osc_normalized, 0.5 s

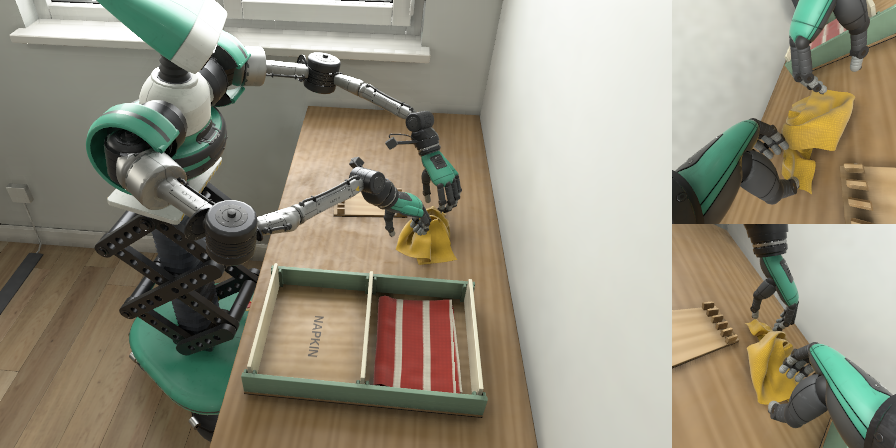R 609 -9 70, 4 3 -100, 81 59 5, 44, tips 15 17 124, 21 77 125, 4 76 125, -13 78 122, -28 79 109. L 672 138 44, 6 -6 -100, -68 73 -9, 43, tips 15 -18 124, 21 -76 125, 4 -76 125, -13 -77 122, -28 -78 109. Base. Camera 691 -1041 975, -18 73 -66, 97 24 0

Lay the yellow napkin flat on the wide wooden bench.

[0.000, 0.000, 0.000, 0.000, 0.000, 0.000, 0.07, 0.000, 0.000, 0.000, 0.000, 0.000, 0.000, 0.000, 0.000, 0.000, 0.000, 0.000, 0.000, 0.000, 0.000, 0.000, 0.004, -0.001, -0.177, 0.033, 0.030, 0.006, 0.09, 0.000, 0.000, 0.000, 0.000, 0.000, 0.000, 0.000, 0.000, 0.000, 0.000, 0.000, 0.000, 0.000, 0.000, 0.000, 0.000, 0.000, 0.000]
